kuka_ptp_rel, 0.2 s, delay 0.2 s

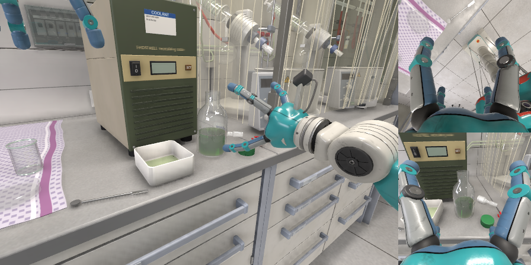R joints -15 19 5 130 10 -25 148, 451 -371 139, 100 0 2, 1 -68 -73, 126, tips 0 -89 112, 89 0 113, 0 89 113, -89 0 113. L joints 107 26 -71 82 -73 96 -10, 418 -12 274, 0 0 -100, 0 -100 0, 126, tips 0 73 123, 73 0 123, 0 -73 123, -73 0 123. Torso joints 511. Camera 154 -51 247, 79 -51 -33, -54 -84 0

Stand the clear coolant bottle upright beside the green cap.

END
